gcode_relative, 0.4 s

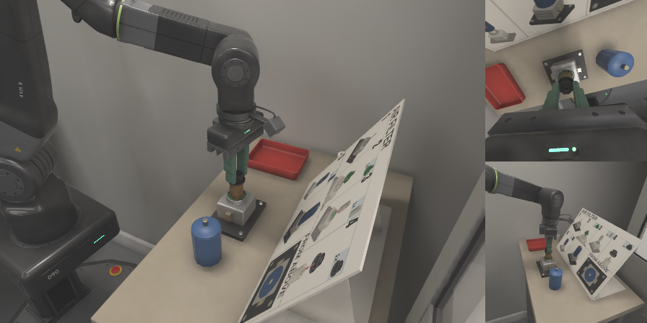R 500 207 1003, 0 0 -100, -8 -100 0, 24. Camera 815 -247 1443, -44 67 -60, 83 55 0

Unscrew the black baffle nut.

G91 G1 X0.1 Y-0.2 Z0.0 A0.0 B0.0 C20.0 S40.4
